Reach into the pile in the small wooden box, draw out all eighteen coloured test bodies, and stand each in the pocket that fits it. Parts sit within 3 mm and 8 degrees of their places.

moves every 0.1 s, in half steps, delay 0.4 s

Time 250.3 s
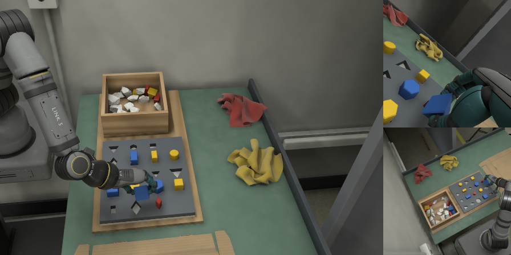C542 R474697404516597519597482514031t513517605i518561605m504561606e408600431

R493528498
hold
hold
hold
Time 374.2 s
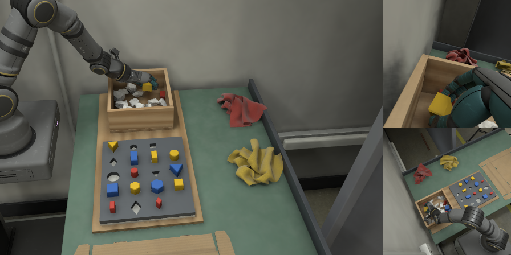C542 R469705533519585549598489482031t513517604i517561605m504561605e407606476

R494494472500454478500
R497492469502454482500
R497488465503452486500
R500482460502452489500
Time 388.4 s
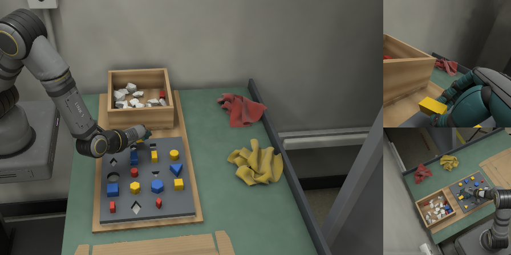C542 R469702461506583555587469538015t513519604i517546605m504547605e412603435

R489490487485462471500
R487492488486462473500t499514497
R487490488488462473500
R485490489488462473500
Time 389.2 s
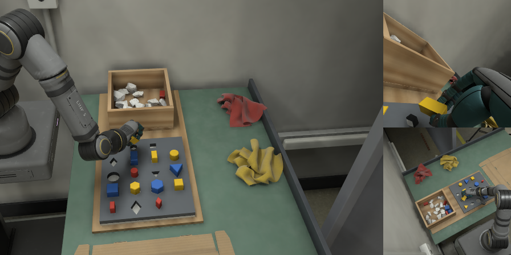C542 R465699457512590542553458574015t512519604i517546605m504547605e411602434

R485494489489458472500
R485494489491458471500
R484494487491460471500
R482494487492460473500
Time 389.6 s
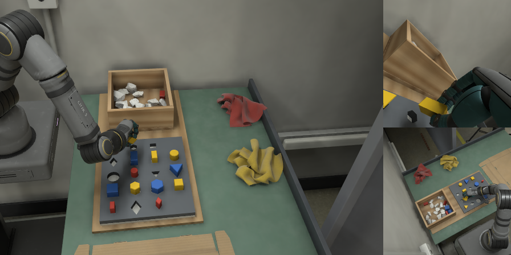C542 R463698455517590540531457585015t512519604i517546605m504547606e412602433

R482496487492460473500t502514497i500492497m500494497
R484496487492460473500
R485496489492460473500
R485496489491460471500
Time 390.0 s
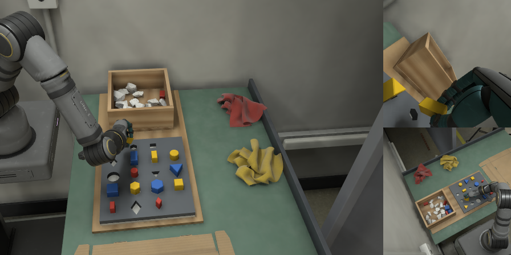C542 R461697453522589540504458591015t512519604i517546605m504547606e412603432

R483498489491460471500
R481500488491462469500
R481502488492462469500
R482502487492462469500
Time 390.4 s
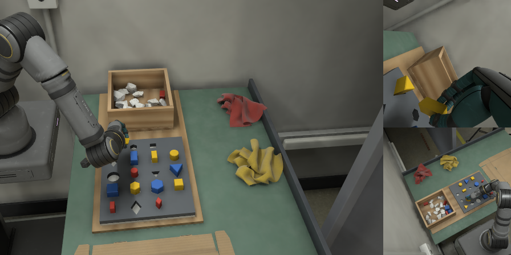C542 R458696451527587541479464591015t513519604i517546605m504547605e412603432

R482502487494462468500
R484504487495464465500
R482506487495466465500
R482508487497466465500
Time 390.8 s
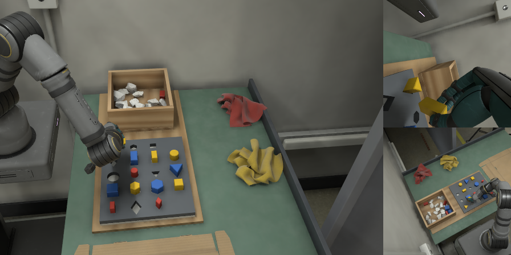C542 R456696450532584543456473586015t513519604i517546605m504547605e411603432

R482510486499466464500
R484512485501468463500
R483516483504470464500
R484522485505474468500
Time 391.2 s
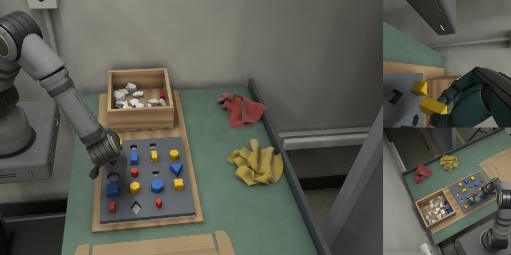C542 R453697448538579548436485575015t513519604i517546605m504547605e411602432

R487528488505478473500
R491530493504484481500
R496530495
R499522498
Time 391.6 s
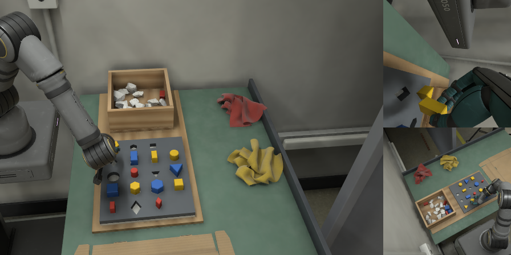C542 R451698446544571555422499563015t513519604i517546605m504547605e410602430

hold
hold
hold
R500500500
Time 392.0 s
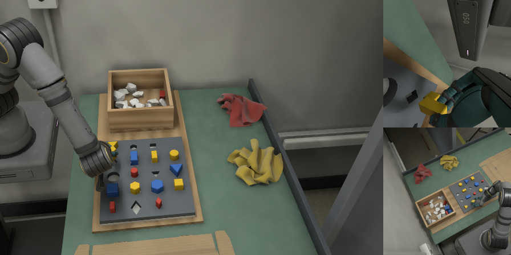C542 R449702445546564561417507555015t513519604i517546605m504547605e412605428

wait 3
R501502502
R501506502
R499510503500498500500t500514497i500493497
R499512503
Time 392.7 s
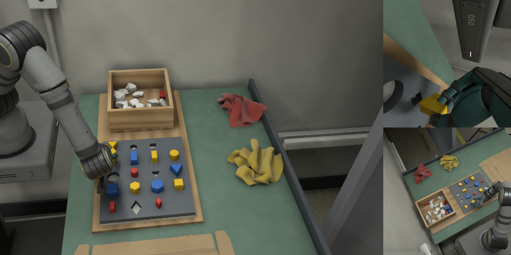C542 R449704444546564562417508555015t513519604i517546605m504547605e413606427

R498512501
R498512501500498500500
Re503504490
hold
hold
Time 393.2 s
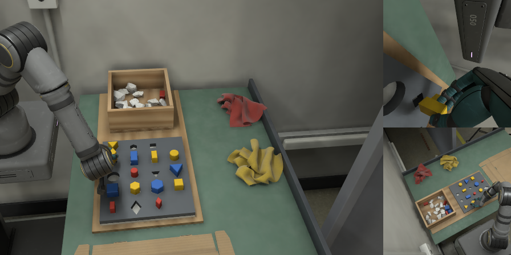C542 R449705445546564562416508554015t513519604i518546605m504547605e414606427

hold
hold
R500502500499500503500
R500504500
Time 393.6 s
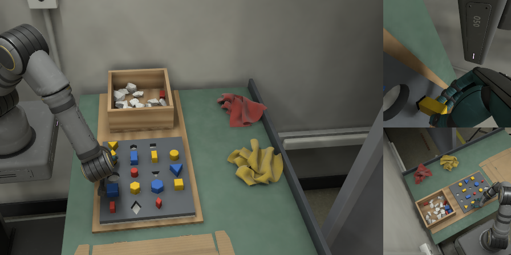C542 R449707445545564562416508553015t513519604i518546605m504547605e415607426

R500508500
R500510500
R499512498
R499514498
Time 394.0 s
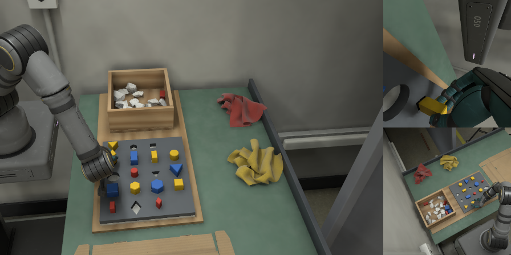C542 R449707445545564562416508553015t513519604i518546605m504547605e415607426

R499514498
R499512498
hold
hold
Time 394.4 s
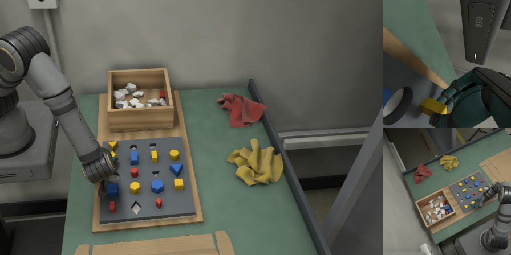C542 R448708445545564562416507553015t513519604i518546605m504547605e416608426

R500502500
hold
hold
hold
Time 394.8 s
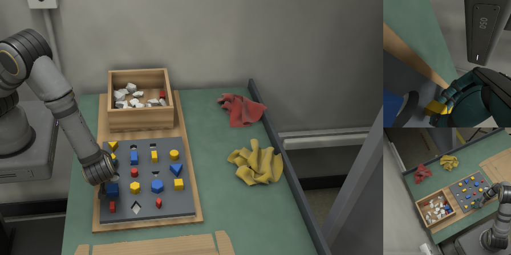C542 R448710445545565562416507553015t513519604i518546605m504547605e417609425

hold
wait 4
R500500500t500507499i500497499m500497499
Rt499500500i500499500m500499500
Rt500499500i500501500m500501500
